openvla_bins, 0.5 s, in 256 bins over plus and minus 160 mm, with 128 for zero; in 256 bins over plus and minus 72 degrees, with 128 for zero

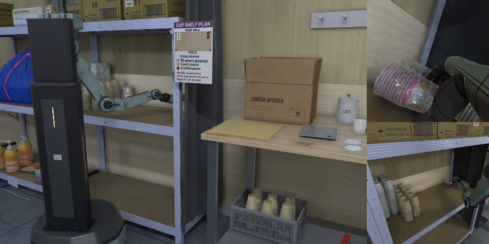R 19 -105 2358, 47 68 57, 86 -49 -13, 90, tips 19 2 148, 28 112 149, 5 111 150, -16 110 146. Base. Camera 1326, -1 -97 -23

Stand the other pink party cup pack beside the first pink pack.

130 130 129 128 128 128 197 128 128 128 127 128 128 128 128 128 128 128 128 128 128 128
